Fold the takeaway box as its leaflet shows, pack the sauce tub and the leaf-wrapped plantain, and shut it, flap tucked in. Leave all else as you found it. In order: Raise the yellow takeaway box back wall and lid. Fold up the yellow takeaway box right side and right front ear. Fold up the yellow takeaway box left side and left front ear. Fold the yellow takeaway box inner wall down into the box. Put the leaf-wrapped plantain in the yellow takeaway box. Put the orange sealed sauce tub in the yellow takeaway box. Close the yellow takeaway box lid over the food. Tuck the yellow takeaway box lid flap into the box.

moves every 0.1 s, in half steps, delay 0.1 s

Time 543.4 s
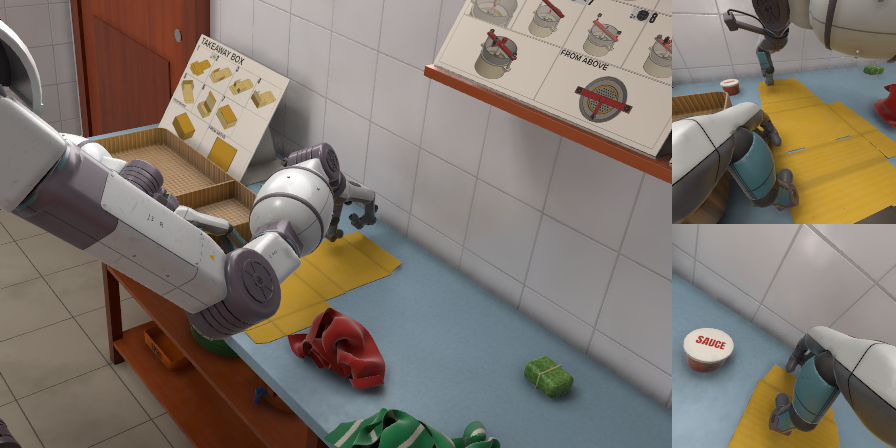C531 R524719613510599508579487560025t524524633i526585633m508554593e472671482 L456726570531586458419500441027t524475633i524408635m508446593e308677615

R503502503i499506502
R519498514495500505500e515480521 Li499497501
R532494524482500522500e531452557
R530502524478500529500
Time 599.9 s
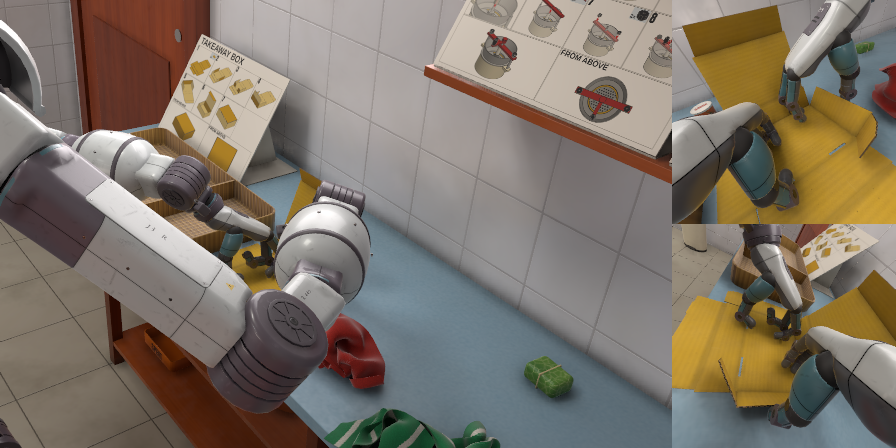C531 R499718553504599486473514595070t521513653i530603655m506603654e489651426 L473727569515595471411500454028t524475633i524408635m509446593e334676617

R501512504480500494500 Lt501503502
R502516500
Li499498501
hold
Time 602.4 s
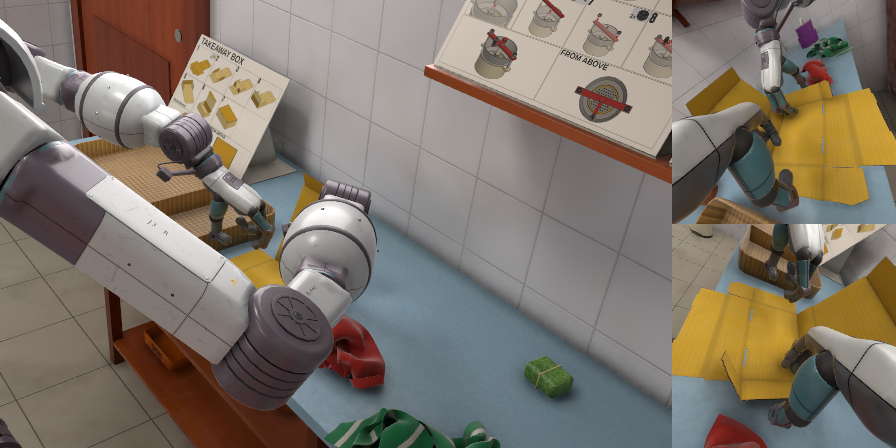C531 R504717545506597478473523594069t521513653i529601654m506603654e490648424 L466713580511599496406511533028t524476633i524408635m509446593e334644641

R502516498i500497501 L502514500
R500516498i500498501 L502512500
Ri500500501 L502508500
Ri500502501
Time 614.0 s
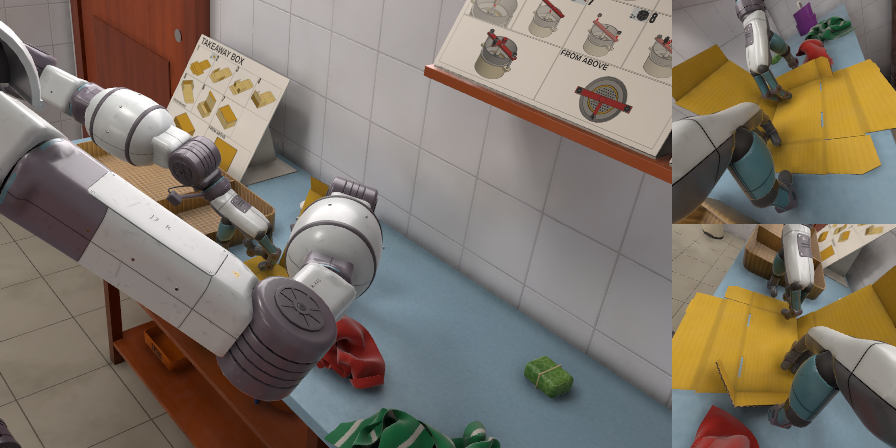C531 R506717546508597477468524591067t521513653i529598655m506602654e492647427 L469727581508600498405508531029t523477634i524408635m509446593e340647639

Ri500512500 Lt505499500
Ri500513500
Ri500514500 L507506492
Ri500515500m500502500 L506500490t506498500
L508492490
Ri500516499 L510482490
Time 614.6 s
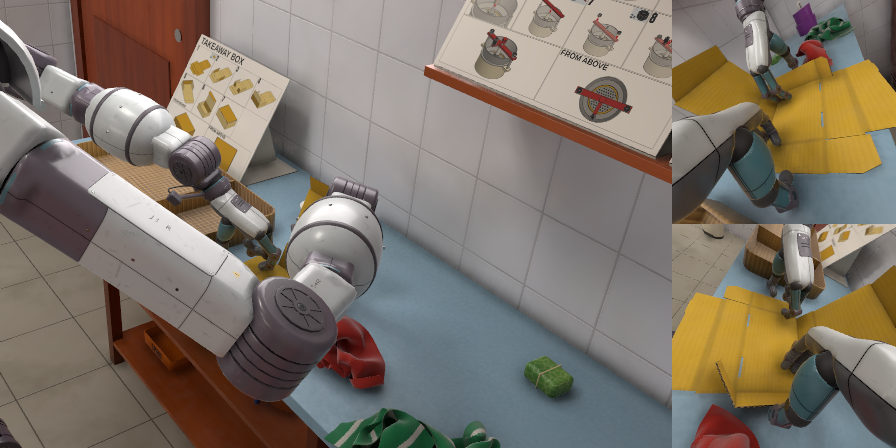C531 R506717545508597477468524591068t521513653i530599655m506603654e492647426 L469726580508600498405508531030t524477634i524408635m509446593e340647639

Ri500517499 L512474489500498500500
Ri500518499m500502501 L514472487500498502500t503496498
Ri500517500 L517474484503498512500t502496497
Ri500517500 L522480481505498521500t502495497
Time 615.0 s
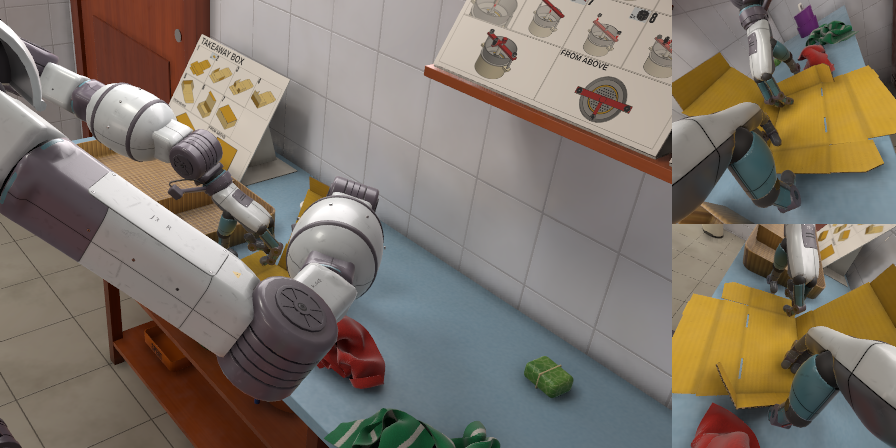C531 R506717545509597477468525591069t521513653i529601654m506603655e492647426 L470721579505600499405505530030t526477635i524408635m509446593e343645639

R498516500 L524486480509500531500t501495497
Ri501516499m500501500 L524496480512500536500
L516500490
Ri501516499 L503506505500498498500t500497499e495498503
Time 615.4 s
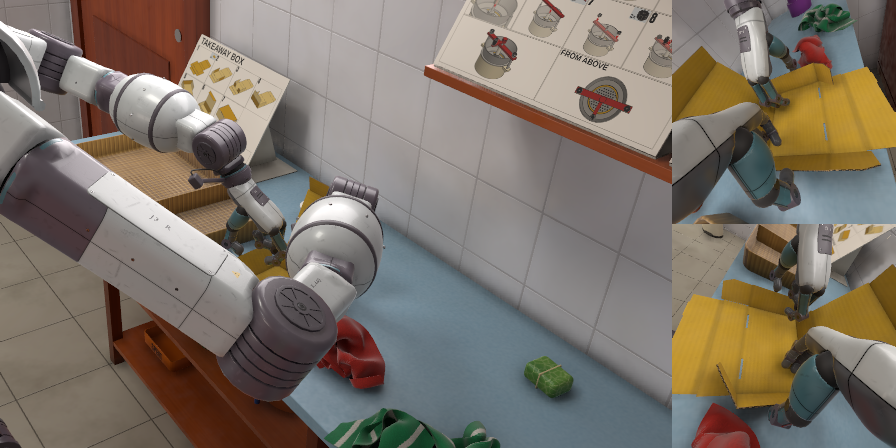C531 R506717545508597477468524592071t521513653i529603654m506604655e492646426 L473718576486599505406485531027t527475632i524408635m509446593e358640638

L487518523493498477500e436514514
L478528531489498470500t498497500
Rm500499500 L479534527492500471500
Ri501515500 L485536518493500477500t498500501
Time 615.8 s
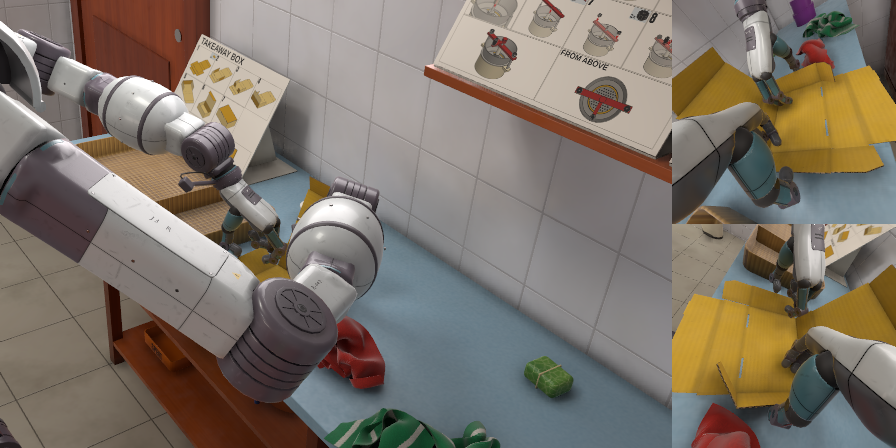C531 R506717545508597477468524592071t521513653i529604654m506604655e492647426 L470721580500600500405500530025t526473632i524408635m509446593e348642640

L493530508495500485500t498502501
L498524502496500491500t499503501
Ri501514499 L501514504t499503501
L501508504500500498500t499503501
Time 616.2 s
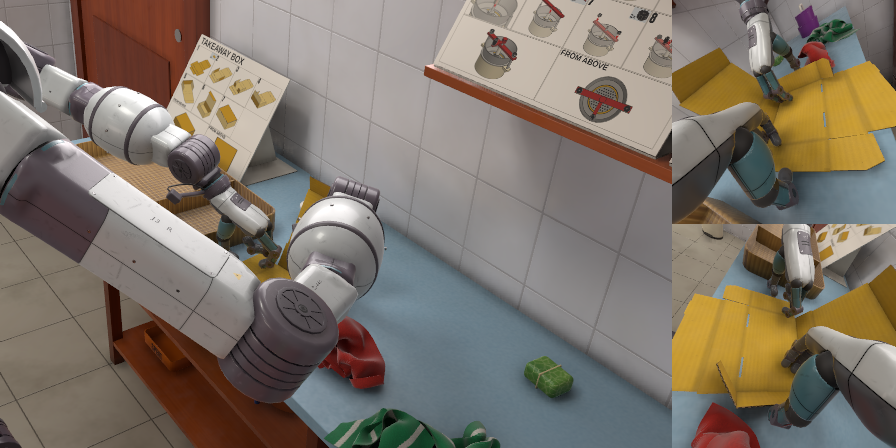C531 R507717545508597478468524592071t521513653i530604655m506604655e492647426 L469726581510599497405510530027t524474633i524408635m509446593e339647639

Ri501513499
Lt500501500
Lt501499500
L502504500
Ri500513499 L503504497500498500500
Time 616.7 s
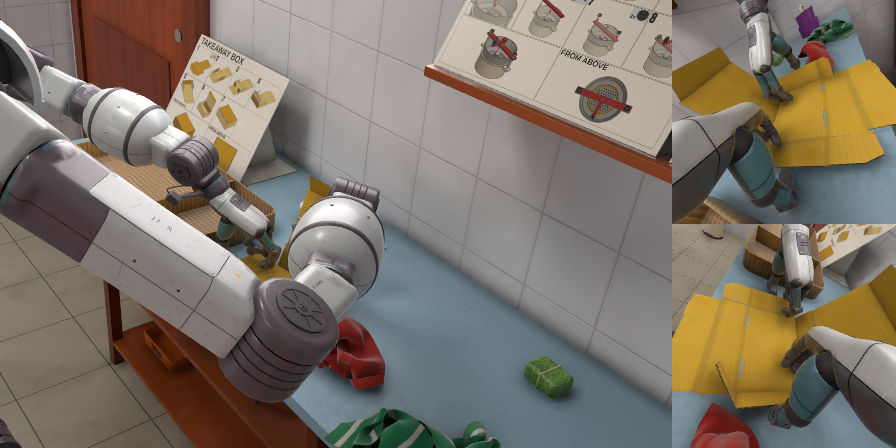C531 R507717545508597477468524592071t521513653i530604655m506604655e492647426 L469726581510599497405511530028t524476633i524408635m509446593e338647639

L505506493500494500500
L506504489
Rt500501500 L509500486
Ri500512500 L510498490
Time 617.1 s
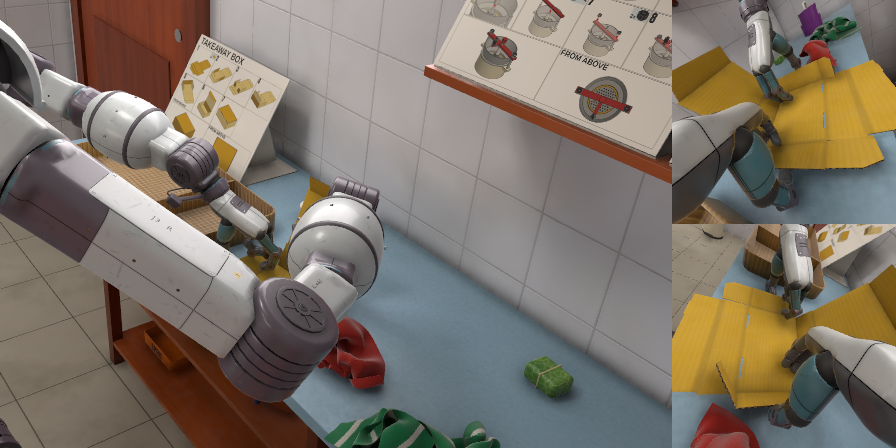C531 R506717545508597477468524592071t521513653i530604654m506604655e492647426 L470726580510599497404510528028t524475633i524408635m509446593e338649638

L509498494
hold
hold
hold
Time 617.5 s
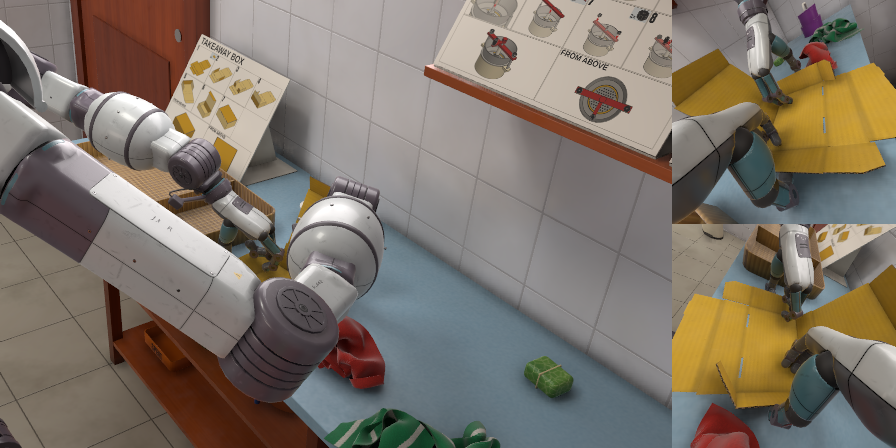C531 R506717545508597477468524592071t521513653i530604654m506604655e492647426 L471726578510599497404511528028t524475634i524408635m509446593e340650637

L505496497t500501499
L510488492
L515480484
Ri500512500 L518476478500498500500
L517476466500492500500t500499500
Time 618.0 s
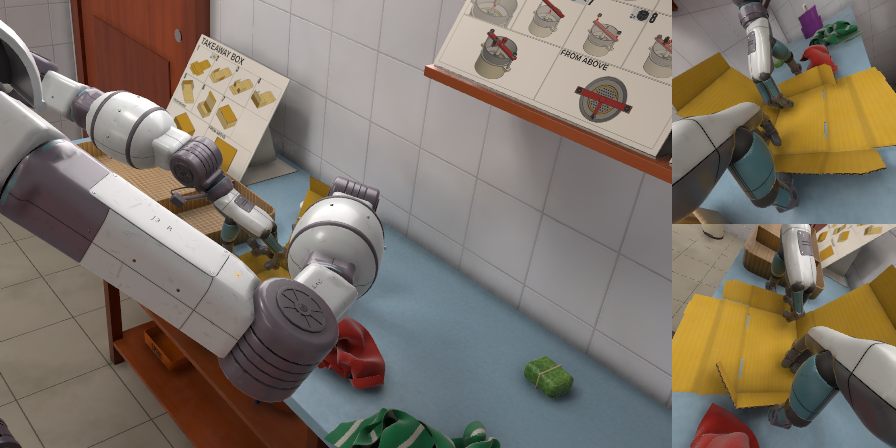C531 R506717545508597477468524592071t521513653i530603654m506604655e492647426 L472724577510599497404511528029t524476633i524408635m509446593e341650637

Rt500502500 L515478456500486500500
L520486451500480500500e526534470
Ri501512500 L523494456500480500500t501499500
Rt500501501 L498506472500492500500
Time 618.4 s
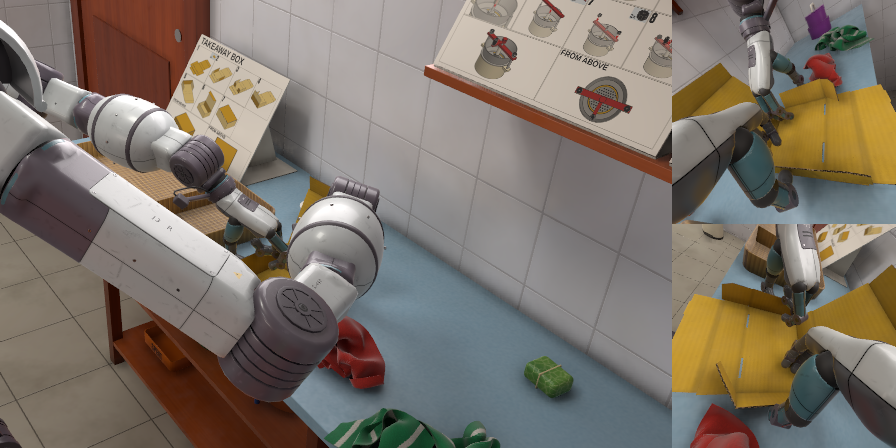C531 R506717545508597477468524592070t521513653i530603655m506604655e492647426 L475719569511599498402511519029t523476633i524408635m509446593e345654633

L463518488500508502500
Ri500511500 L441520490500516500500
L442514480500516500500t501500500
L443518465
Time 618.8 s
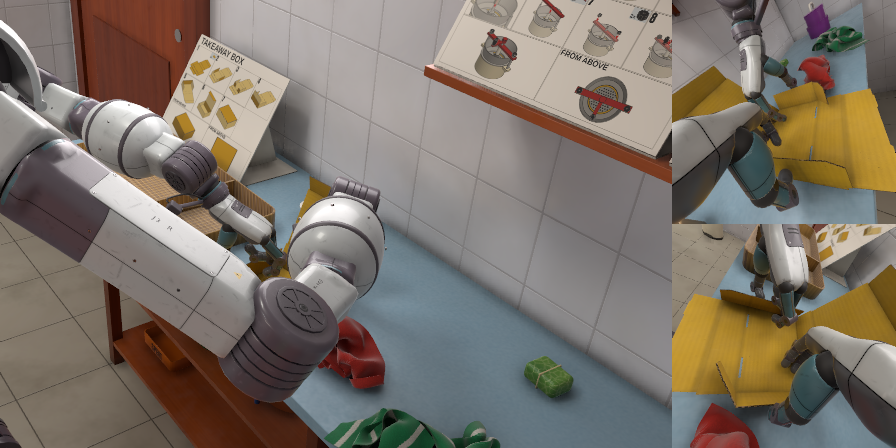C531 R507717545508597478468524592070t521514654i530604655m506604655e492646426 L471720565511599498403511521028t524475633i524408635m509446592e342655633

L452522457498496502500m499500502
Rt501500499 L480510453498482500500
L509498455500472500500e513552458
L539492471500468500500e538548457
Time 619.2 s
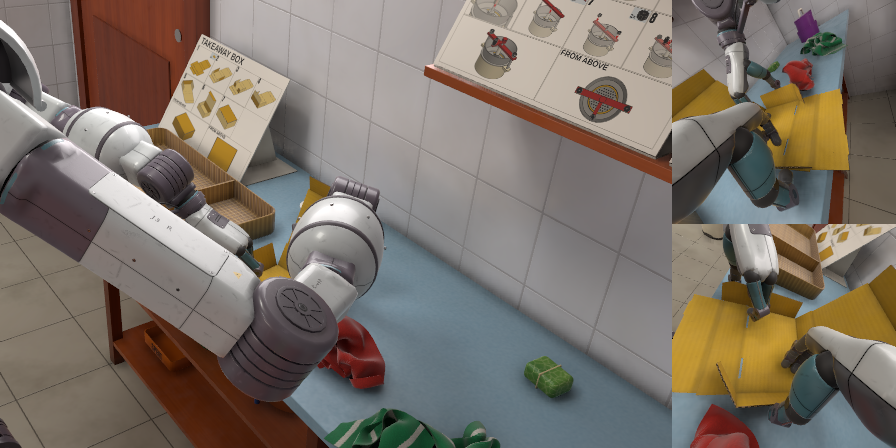C531 R506717546508597478468524592069t521514654i530603655m506604655e492647426 L461723557510599498402511519028t524475633i524408635m508446593e336661630

L556490492500468500500e548538459
Ri501511499 L563490515502472500500t499500500e546526467
L559492526502476500500e542514475
L545496529502482500500
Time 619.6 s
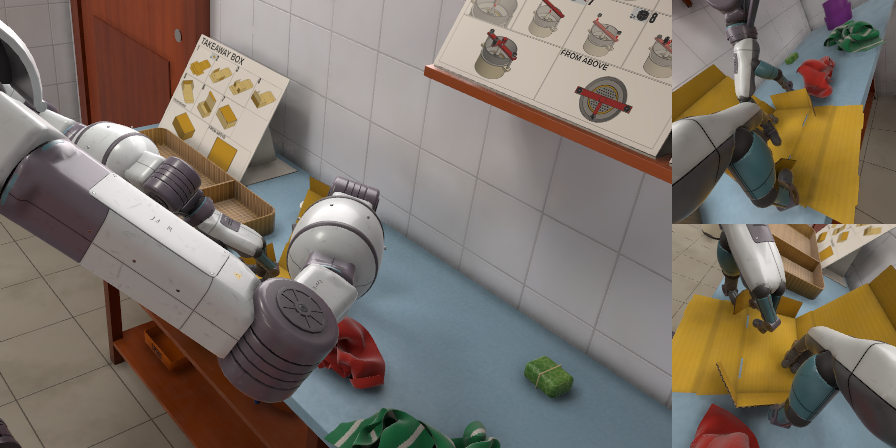C531 R506717546508597478468524592070t522513653i530603655m506604655e492647426 L470721554511599500401511499028t524475633i524408635m508445593e344669622

L529498522500488500500
L513502514
Rt499500500i500511500
Lt500501501
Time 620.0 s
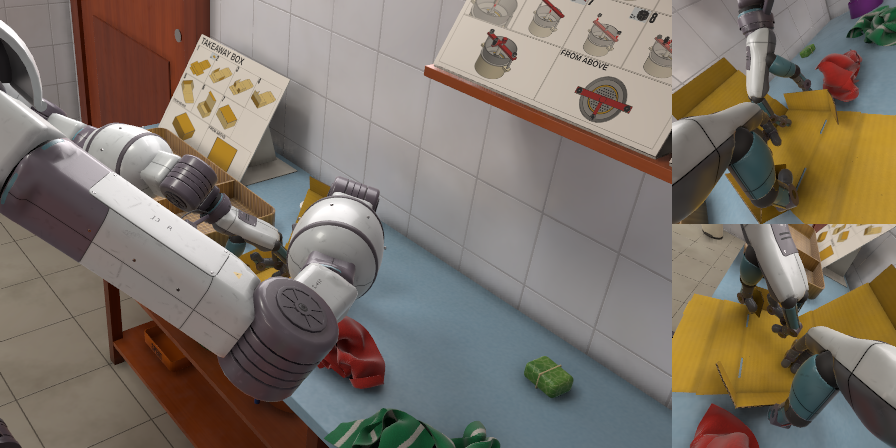C531 R506717546508597477468524592070t522513653i530603654m506604655e492647426 L477720558510599501401510489028t524475633i524408635m508445593e348669620

hold
Ri500510500
Lt500499500
hold
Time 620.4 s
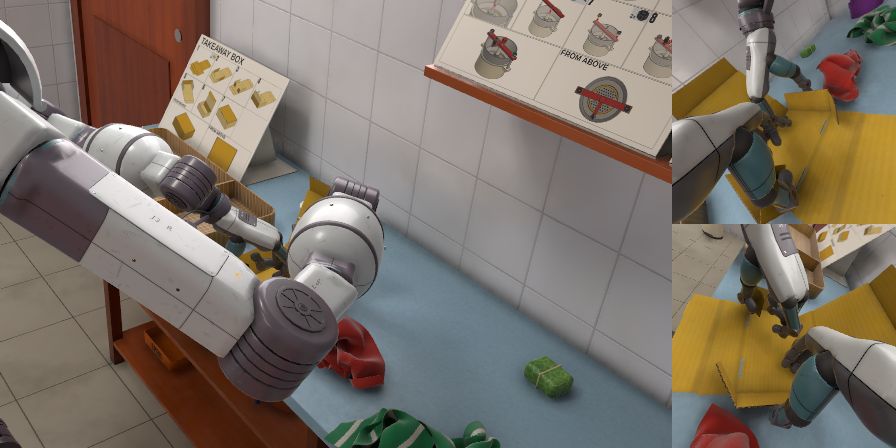C531 R506717546508597477468524592070t521513653i530603654m506604655e492647426 L477720558510599501401510489029t524476634i524408635m508445593e348670620

L500486502t500499499
L498460498
L490446490502494498500
Rt501500500 L476452476503486493500e494510493
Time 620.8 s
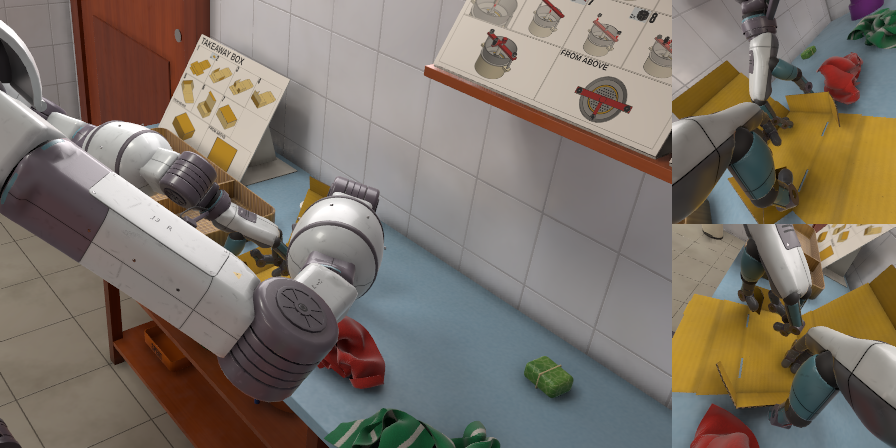C531 R506717546508597477468524592070t521513653i530603654m506604655e492647426 L476716558511599501401511489028t524475633i524408635m508445593e348669621

L467470468504478489500e487530476
Ri500510501 L466486466505470487500e481546461
L466498466505466485500e480556447
L468500468506466482500e481556443
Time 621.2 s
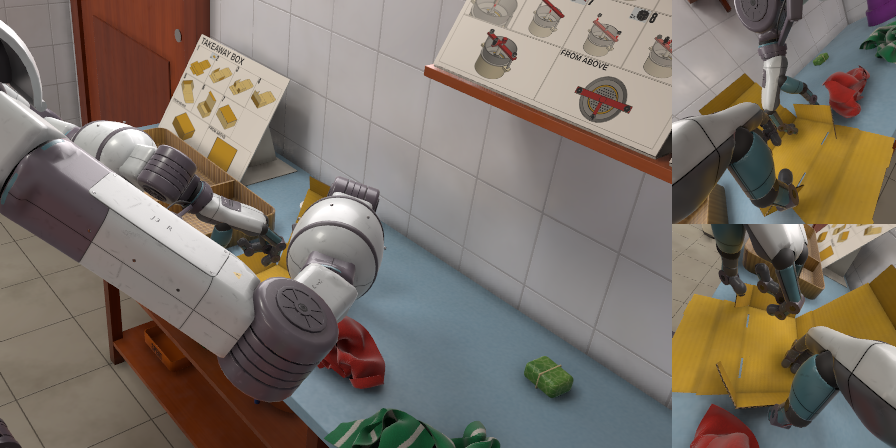C531 R506717546508597477468524592070t521513653i530603654m506603655e492647426 L471709553517598505405518476028t524475633i524408635m508445593e346674617

L467502470508466482500e483554440
L467504468509466484500e488552435
L462508467511466483500e488550433
Ri500511499 L460514466513466483500e487550431
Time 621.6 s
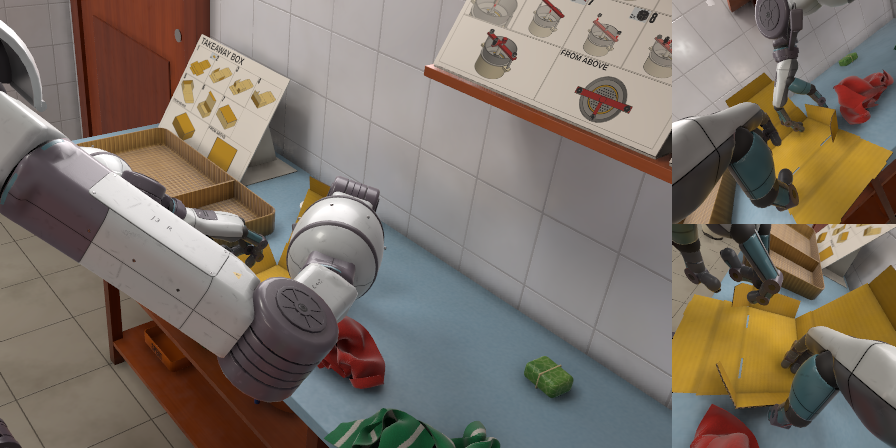C531 R506717546508597478468524592070t522513653i530603655m506603655e492647426 L464708547527595514416530455028t524475633i524408635m508445593e342684606

Rt500500501 L458526466515466482500e485548430
L458536466517468482500e484544428
L463548471519470482500e485538432
Rt500501500 L470558476520472481500e483536430
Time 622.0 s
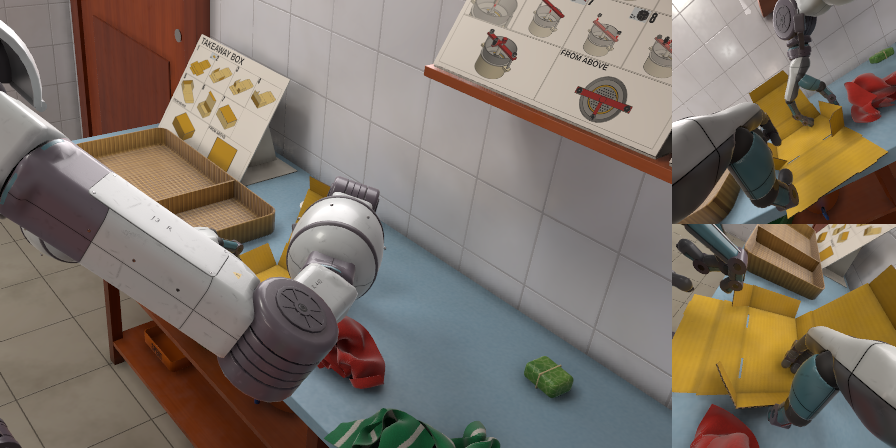C531 R506717546508597478468524592071t521512654i530603655m506603655e492647426 L456711541534590528433544441028t524475633i524408635m508445593e339693592

L480564484519478484500e472538426
Ri501510500 L488566490516484488500e468532435
L495558497511492494500
L500540502507496494500
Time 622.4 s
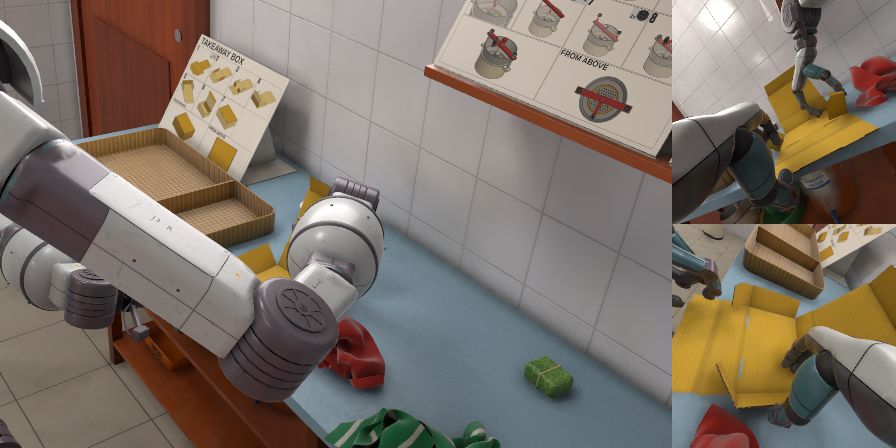C531 R506717546508597478468524592070t521513654i530603655m506603655e492647426 L451723538538581544448558438028t524475633i524408635m508445593e334700578

Rt500501499 L500526502503498497500
hold
hold
hold
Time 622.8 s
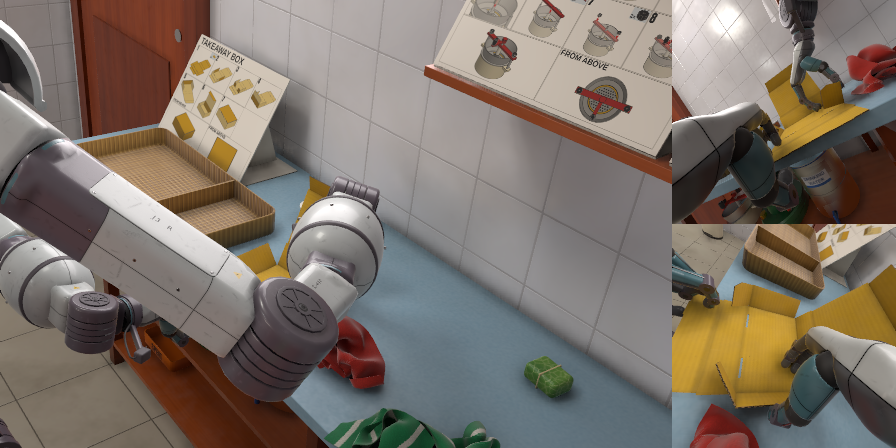C531 R506717546508597478468524592070t522513653i530603655m506603655e492647426 L451728538539579548451562439028t524475633i524408635m508445593e333701576

hold
L506502507
L511500512
L516500517
Rt499500501 L516500519
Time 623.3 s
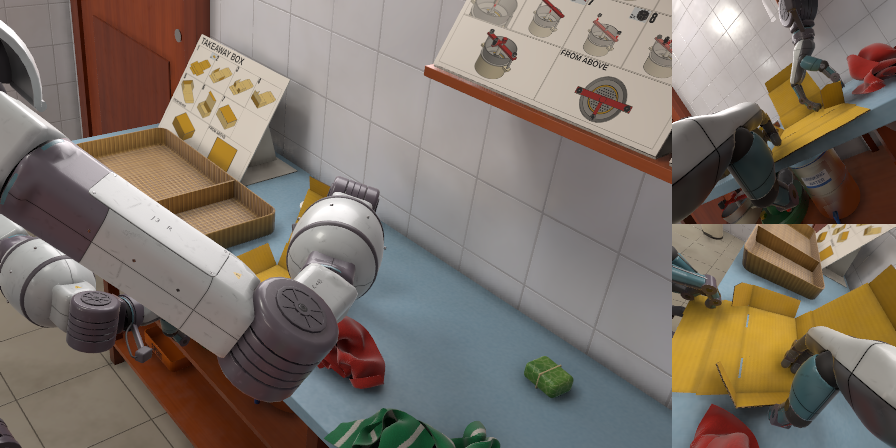C531 R506717546508597478468524592070t521513653i530603655m506603655e492647426 L452728539539579548451562439028t524475633i524408635m508445593e333701576

L519502520
Ri500510499 L517498521e511494514
L514486515
Rt501500500 L506472509
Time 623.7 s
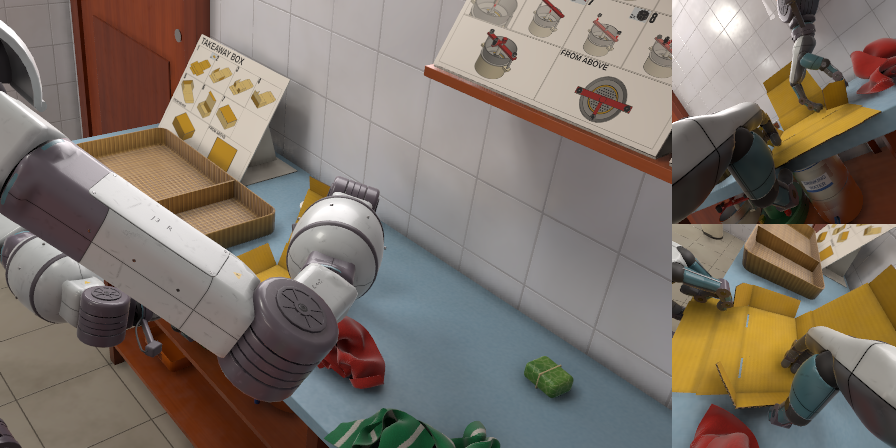C531 R506717546508597478468524592070t521513654i530603655m506603655e492647426 L455728543539579548451562439028t524475633i524408635m508445593e334700578

Rt501500499 L503464503
Ri500510500 L505462503
Ri500509501 L510458506497500503500e512494510
L513456512493500508500e519492510
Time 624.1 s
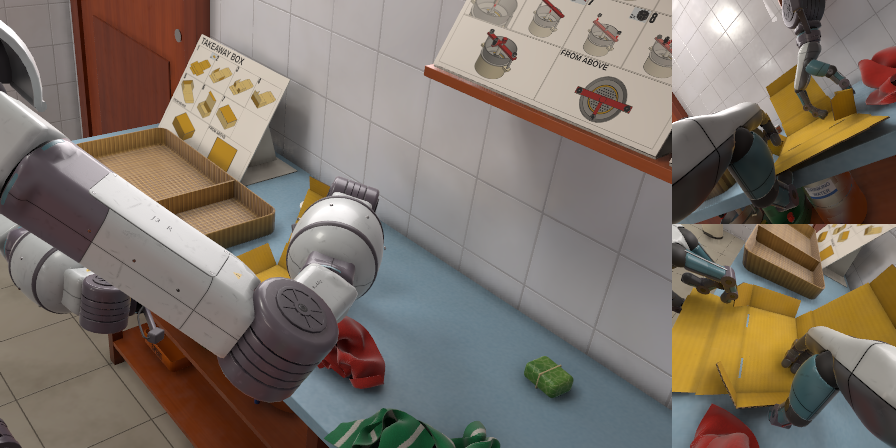C531 R506717546508597477468524592070t521513653i530604654m506603655e492647426 L456721544539579548451562439028t524475633i524408635m508445593e335700579

L519452522484496512500e526494505
L522452528475490518500t501500500e532498495
L530454532472488520500e540500485
L534460536470488523500e536506468
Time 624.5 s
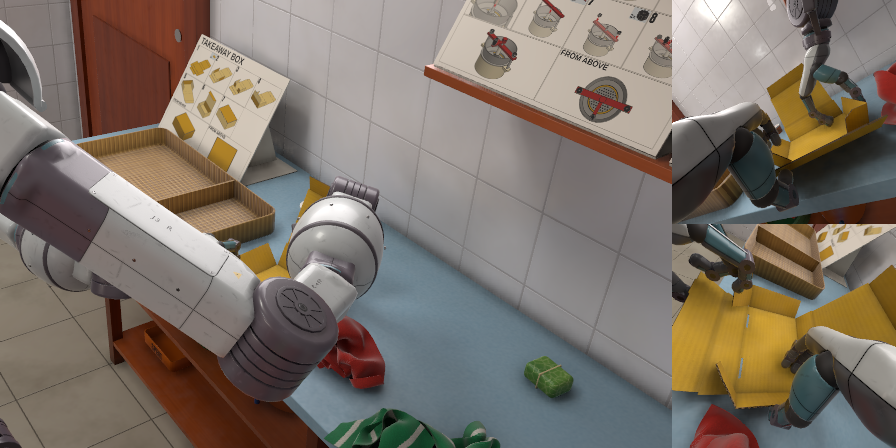C531 R506717546508597478468524592070t521512653i530603655m506603655e492647426 L459712547531586540448551431028t524475633i524408635m508445593e340699581

Rt500501501 L535472539470488523500e531512452
L533478540472488520500e536510457
L528486535479490515500
L522492526486494509500
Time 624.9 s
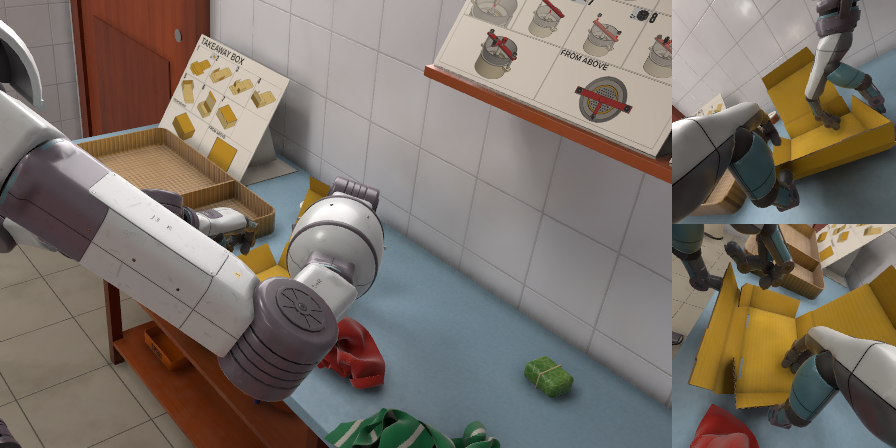C531 R506717546508597478468524592071t521512653i530603655m506603655e492647426 L465706554515596523448527419028t525476633i524408635m508445593e347700573

L511498514493498504500t499500500
L505500505
L502502502500500500500
L502500502
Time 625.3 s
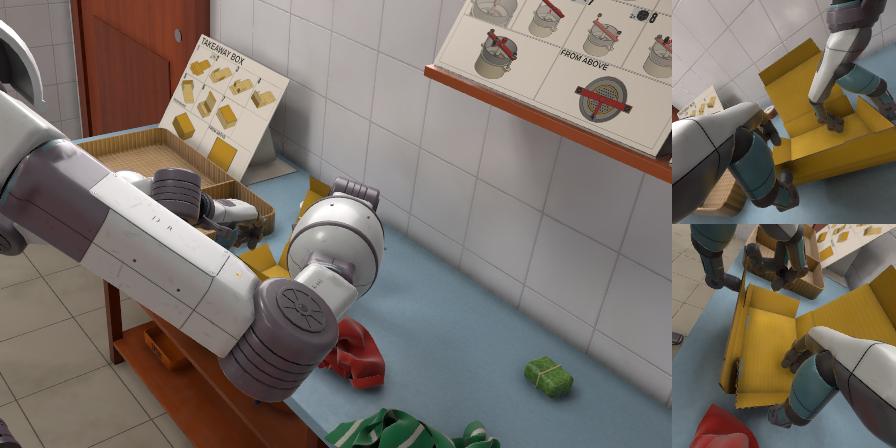C531 R506717546508597478468524592070t521512654i530603655m506603655e492647426 L467705557510598516449519416028t524476633i524408635m508445593e351700572

hold
Rt503516500
Rt503517500 Lt500499500
Rt502515499
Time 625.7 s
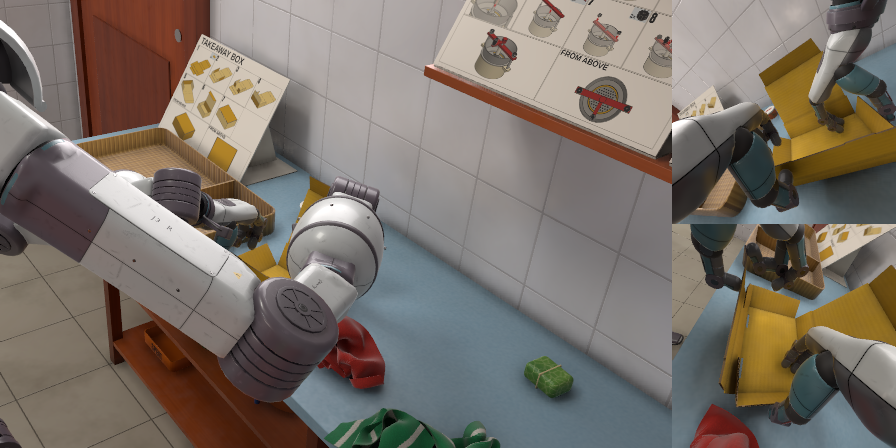C531 R506717546508597478468524592064t522519654i530603655m506603655e492647426 L467705557510598517450520416029t524476633i524408635m508445593e351700572

Rt500503500
Rt500497500i501511500
Ri501512500
Rt501507499i500509500
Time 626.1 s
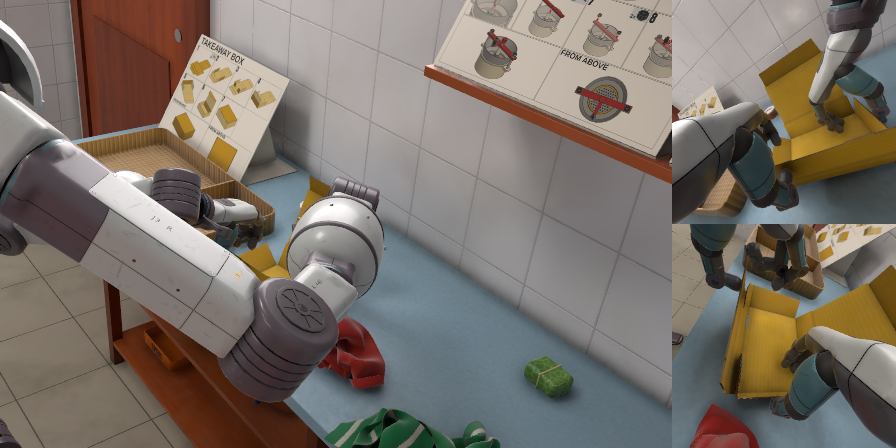C531 R506717546508597478468524592058t523525654i530603655m506603655e492647426 L467705557510598517450520416028t524475634i524408635m508445593e351700572

Rt502510499
Rt502511499
Lt500500499
hold
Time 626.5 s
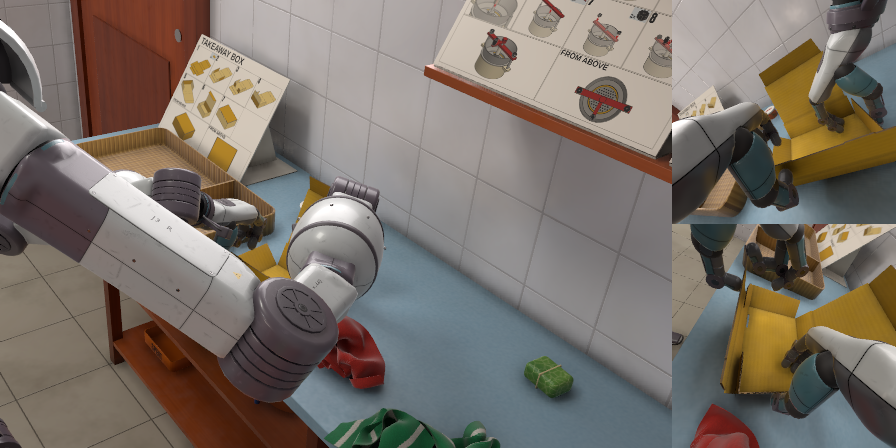C531 R506717546508597478468524592050t525533653i530603655m506603655e492647426 L467705557510598517450520416028t524475633i524408635m508445593e351700572

hold
hold
L501502504496494501500t499503505i499497505
L499500506494488501500t500509513i499496508
L498500511492482502500t497514517i497491514
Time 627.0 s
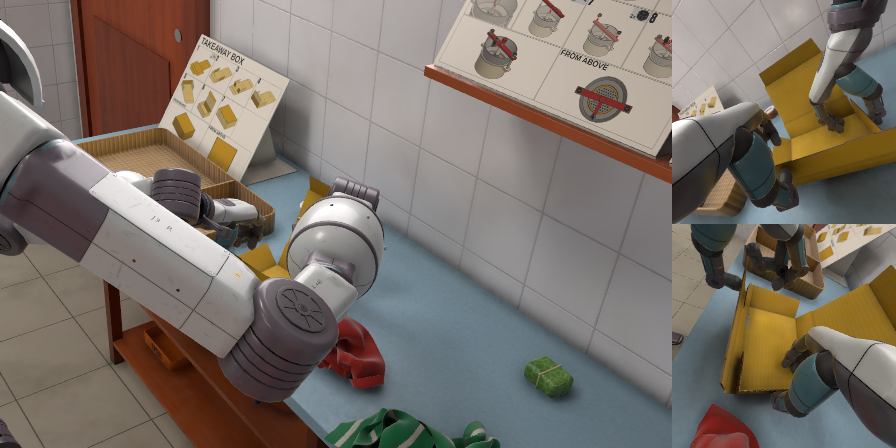C531 R506717546508597478468524592050t525533653i530603655m506603655e492647426 L467705557510598515452518414031t523477636i524406638m508445593e351700570

L497500513492478500500t496511515i498491514
L497500513490476500500t495508509
L497500513488478501500t499507504i500493504
L497500515488478501500t497506500i500489501
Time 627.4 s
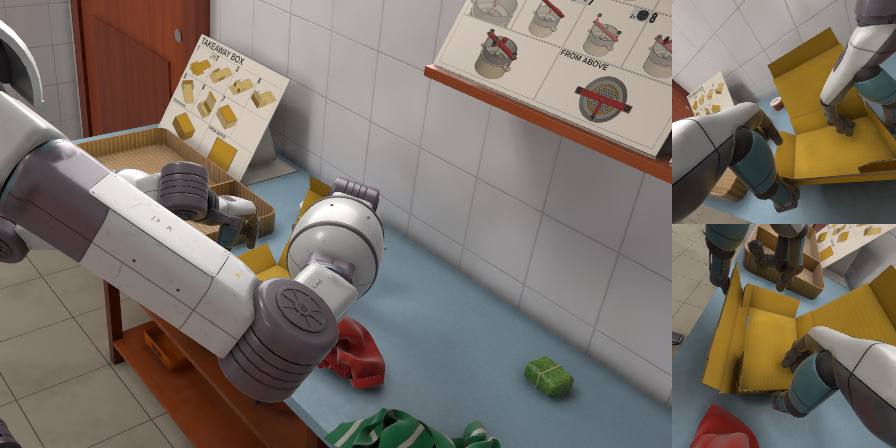C531 R506717546508597478468524592050t525533653i530603655m506603655e492647426 L466705559508599511463513408051t519492653i521396653m508445593e353701566

L497500515488478501500t498505499e513500483
L495500515488480501500t501504498e512500481
L495500515488480501500t505503499e508506461
L493502516486480501500t506502499e504512436
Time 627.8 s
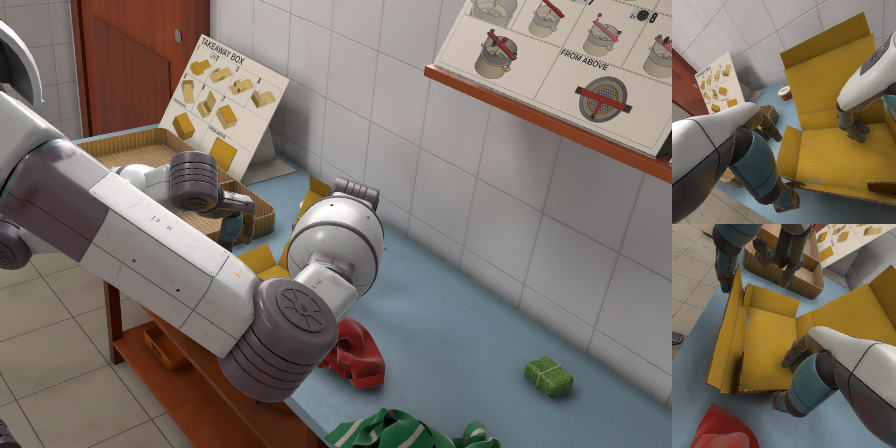C531 R506717546508597478468524592050t525533653i530603655m506603655e492647426 L465705562507600502479503402063t518499652i521385654m508445593e355702559

L492502518486478501500e505512421
L492502520485478499500t503499500e506508423
L490504521484480499500e507506429
L492504518484484499500t501497501e507502439
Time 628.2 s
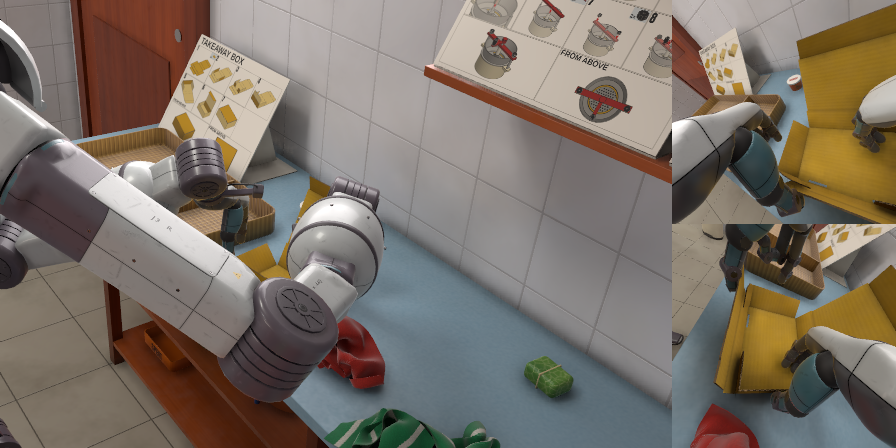C531 R506717545508597478468524592050t525533653i530604655m506603655e492647426 L463705564507599492494492400065t523501652i521385654m508445593e356704544

L493506514481486498500t500497501e509500449
L496508509477490497500t499496501e508498459
L496516509471492496500e505500468
L496522509466494495500t499497500e501500477
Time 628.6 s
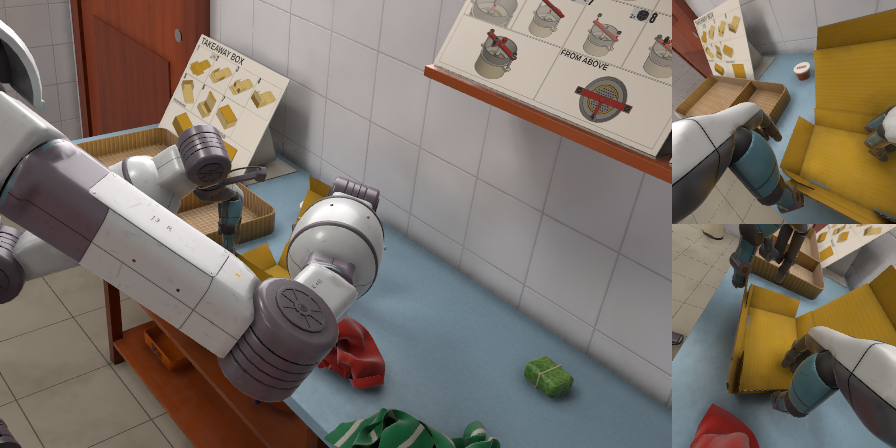C531 R506717546508597478468524592050t525533653i530603655m506603655e492647426 L461706566510597479502479402063t523499653i521385654m508445593e358704536

L498526509464498495500e499500488
L506520507471508496500t499499500e499500515
L513514505479518496500t499500500e498500546
L522510506489528496500e495500573
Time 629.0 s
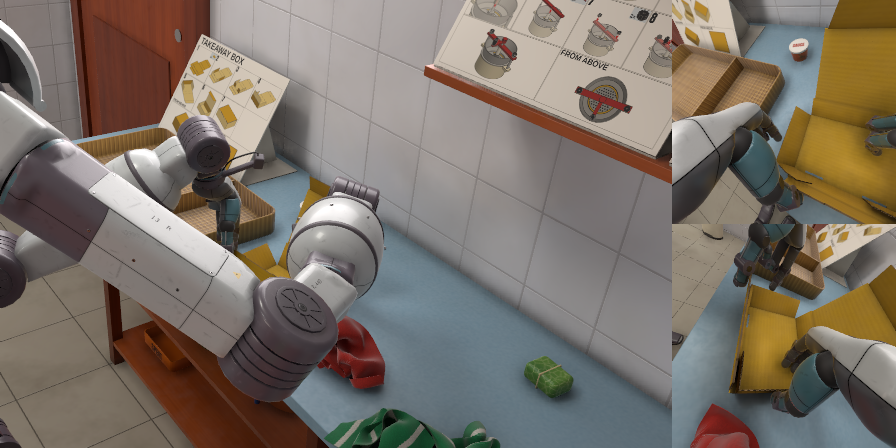C531 R506717546508597478468524592050t525533653i530604655m506603655e492647426 L461709566513590458501457410061t522497653i521385654m508445593e358704534

L529504502499534496500e494498585
L531498501507536494500t500501501e493494592
L531496499509536494500e491490590
L525496501507528494500i500499501e493488573
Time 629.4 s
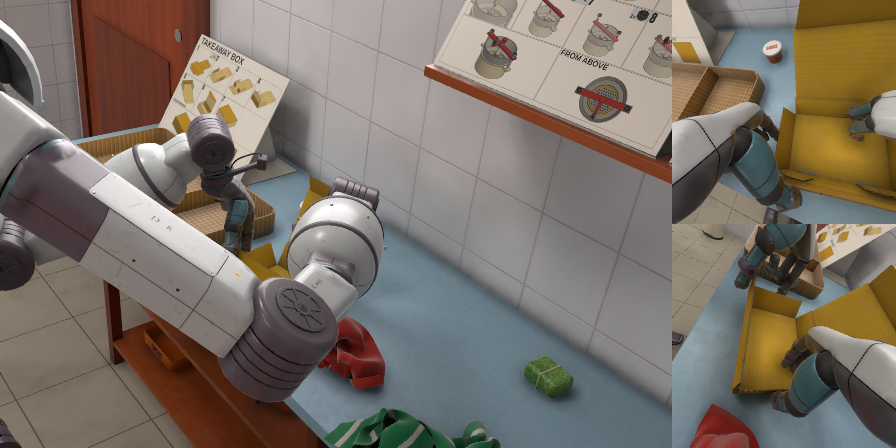C531 R506717546508597478468524592050t525533653i530603655m506603655e492647426 L465710566505588454480455413062t521498653i521385654m508445593e357703550

L518496500505520495500t501500500e495490552
Le496496528
hold
Lt501497501i501504501m501500499
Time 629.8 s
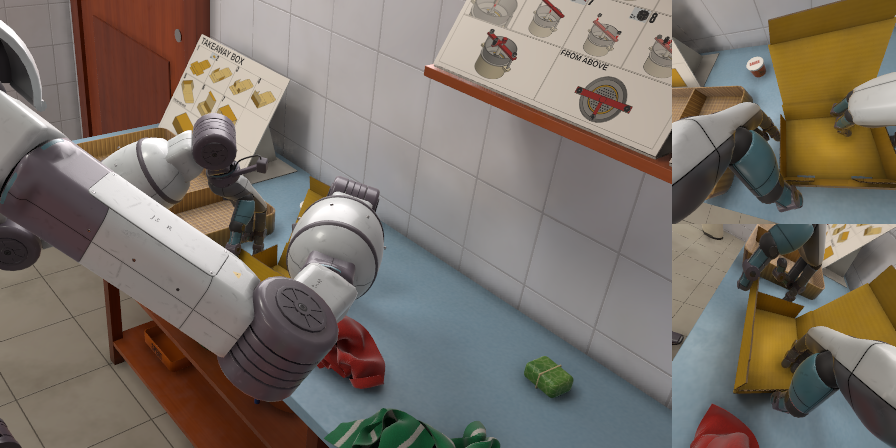C531 R506717546508597478468524592050t525533653i530603655m506603655e492647426 L468709566501590457466460415064t521499653i521383655m508445593e356701562

Lt501493501i501508501m501501496
Lt500491501i501510501
Lt500491500i501510500m500500496
Li501507500m500500496
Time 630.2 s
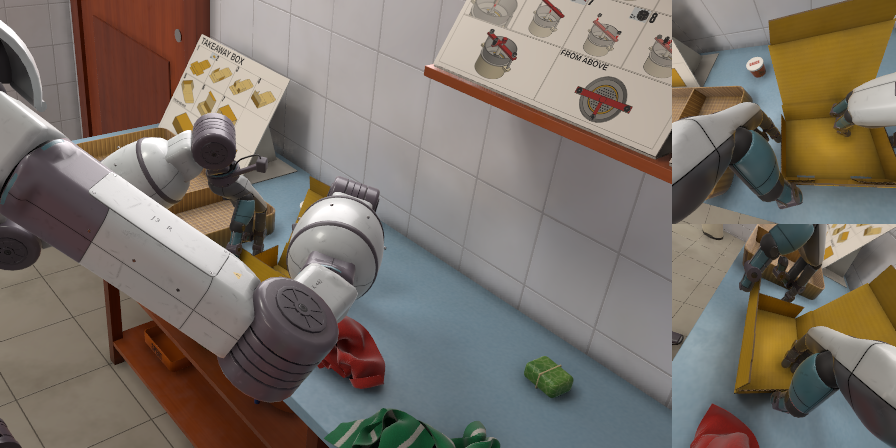C531 R506717546508597478468524592050t525533653i530603655m506603655e492647426 L468709566502590457466460415056t522494654i521388656m509446590e356701562

Lt500497500m500500496
Lm500500496
Lt500501500i501502500m500500496
L507502503498500498500t500502499i501500499m500499497
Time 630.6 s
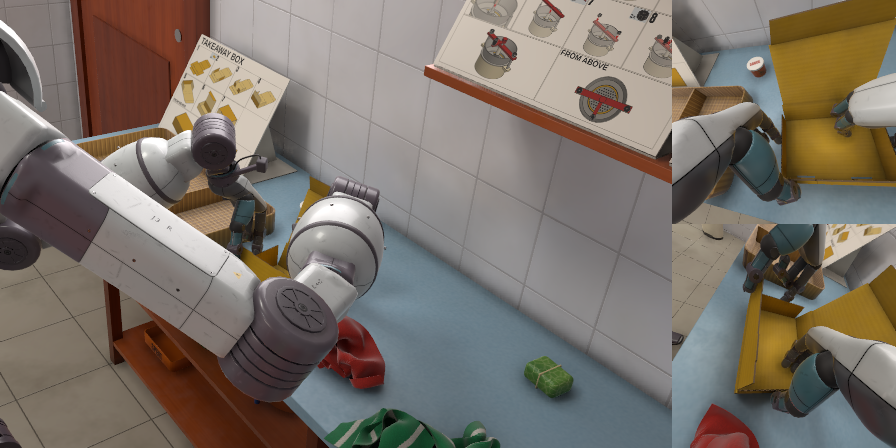C531 R506717546508597478468524592050t525533653i530603655m506603655e492647426 L468709566502590457467460415050t522489654i521392655m509446585e356701562

L513502512495498497500t500503499m500500501e501496516
L521502522495498497500t500501500m500500503e504490536
L529502531497498497500t500498500i501502500m500500504e508482554
L532504534505500495500t501497500m500500504e504478565
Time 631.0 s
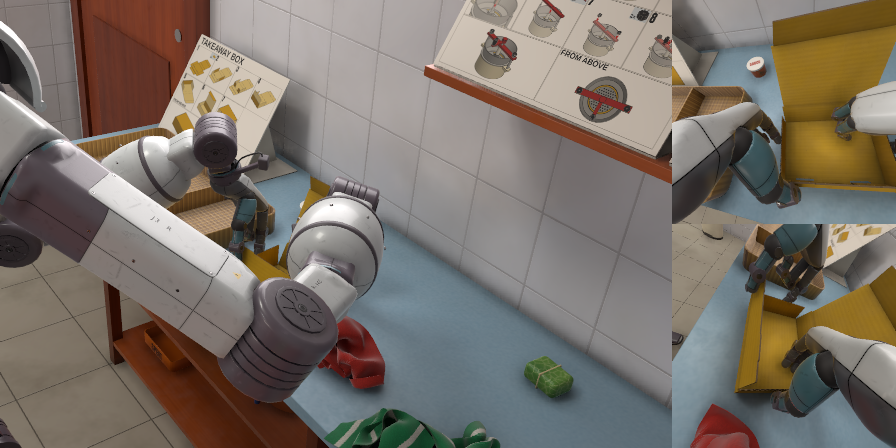C531 R506717546508597478468524592050t525534653i529604655m506603655e492647426 L470709568503589455467459415054t521493653i521392654m509446584e356701565

L533508532515502493500i501501501m500500504e497476572
Rt500502500 L530512524524504489500t502498500e487478572
L524516517532504485500m500500502e480478570
Rt500502499 L517518511530504485500e477484554
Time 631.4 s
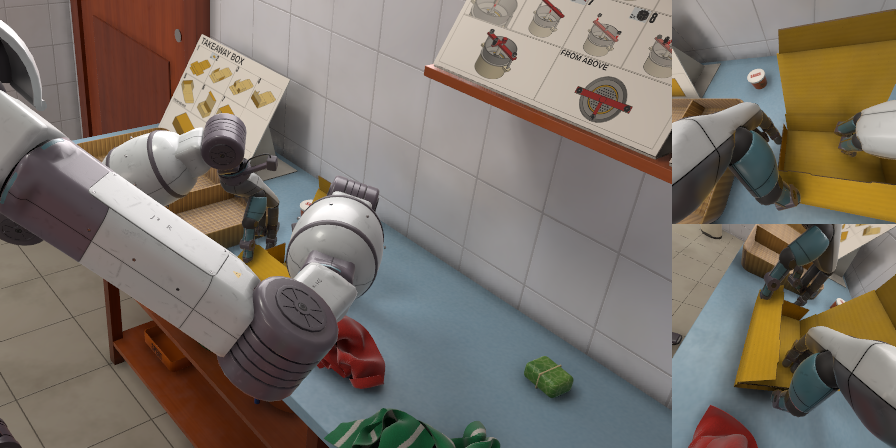C531 R506717546508597478468524592048t525536653i528606655m506603655e492647426 L476710574507593463465468412055t519495653i521392655m509446589e356696578

Rt501506499 L510516506524502489500t502499501i500496500m500500501e480492531
Rt501508498 L505514503515502493500t502502501i500493500m500500501
hold
Lt501501500m500500503
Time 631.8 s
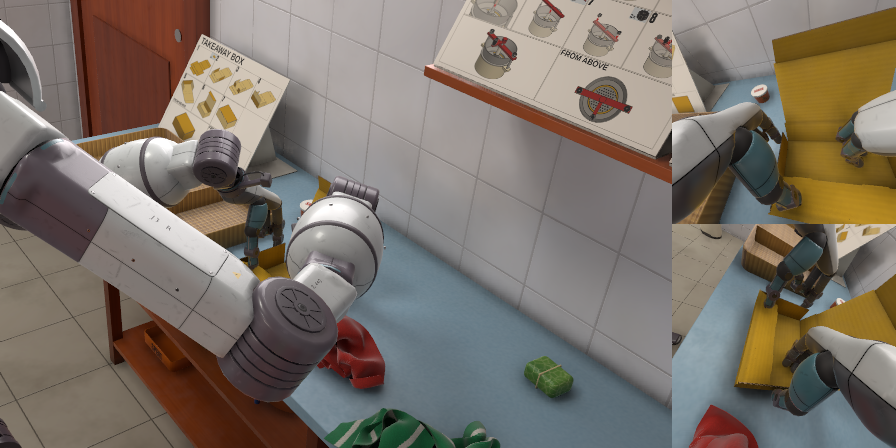C531 R507717546508597478468523592047t525538653i528606655m506603655e492647426 L478712576514597479461485409059t520497653i521389655m509446590e353694586

Lt501503500i500498500
hold
R498514498t501504499i501504500 L502508500t501503500
R499492494t500501500i500501500 Lt501504499
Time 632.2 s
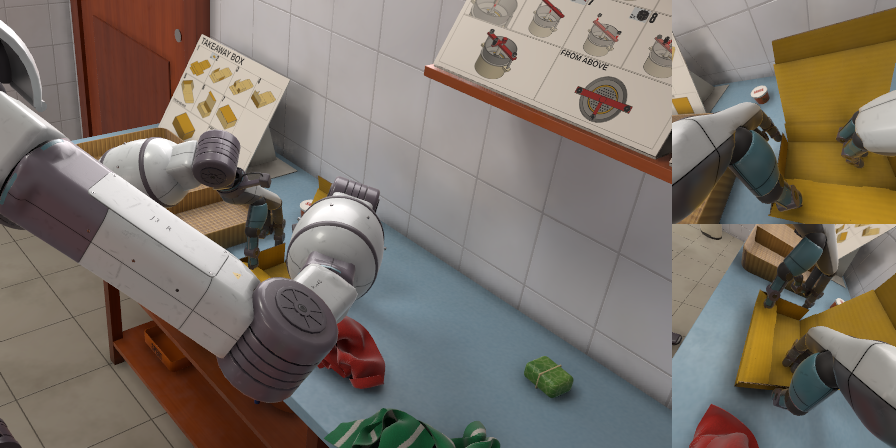C531 R507717546508597478468523592046t525539652i528607655m506603655e492647426 L478712576514597479460486409062t521498654i521384655m509446593e353694586

R502466491t500499500
R503436493498504498500m500501500
R501424496502512500500t499494500i500501500m500503500 Lt501501500
R491448498505522503500t498485501i501505500m500506500 Lt502500500
